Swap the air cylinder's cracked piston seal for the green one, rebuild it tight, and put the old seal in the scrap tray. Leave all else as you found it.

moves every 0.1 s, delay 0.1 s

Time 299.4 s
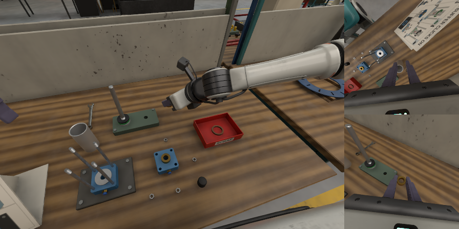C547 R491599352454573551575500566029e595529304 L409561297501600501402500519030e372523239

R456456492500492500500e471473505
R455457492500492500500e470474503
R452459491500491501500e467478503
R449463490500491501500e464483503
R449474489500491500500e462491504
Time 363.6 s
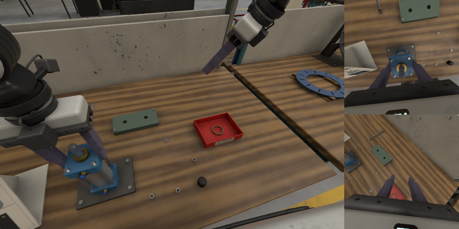C547 R528566354459588525554501584050e613517287 L448587286500600498596501527072e381514251

L500502501
L500502501
hold
hold
L500499501
hold
hold
hold
L500499500
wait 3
L500500500500500500518
hold
hold
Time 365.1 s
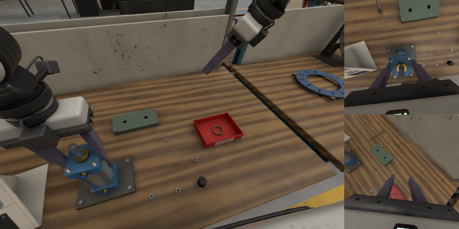C547 R528566354459588525554501584050e613517287 L448588286500600499596501527072e381514251

hold
hold
hold
L500499500
L500493500
L501484500500501500500
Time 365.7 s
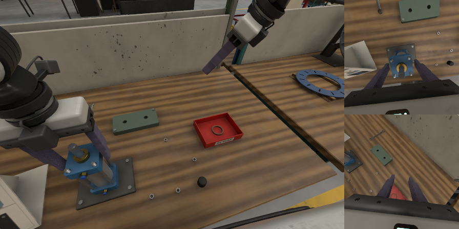C547 R528566354459588525554501584050e613517287 L448588286500600499596501527090e381514251

L505467499500504500500
L512454497500509500460
L526453492500521500460
L539462488500532500460e527476516
L550485484499540500500
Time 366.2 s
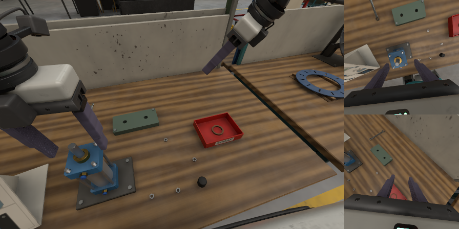C547 R528566354460588525554501584050e613517287 L454569284500600499599500510090e385507252

L555509483499544500460
L551531484499542500471
L543546486500536499500e535515535
L530554490500525499500e526520528
L518557495500515499500e518525523
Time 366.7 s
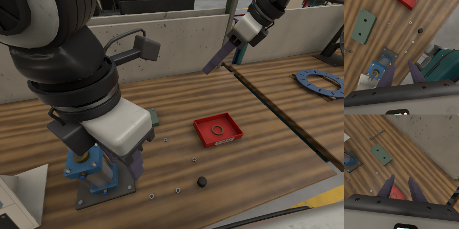C547 R528566354460588525554501584050e613516287 L480576275497600499579502439037e405505270

L509558498500507499500e511529519
L504558499e507529515
L501557499e506527512
L500552499500500499500
L500540499
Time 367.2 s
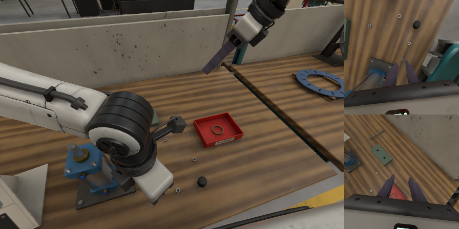C547 R528565354460588525554501584050e613516287 L486607274498600499570501429026e413520280

L500527499
L500514500
L500505501
L499502500
hold
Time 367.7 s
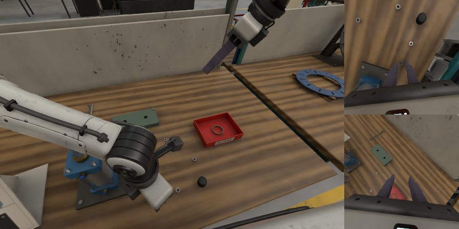C547 R528565354459588525554501584050e613516287 L486621274498600499570500429026e415528283

hold
hold
L499504501
L498508500500499500500
L499510500
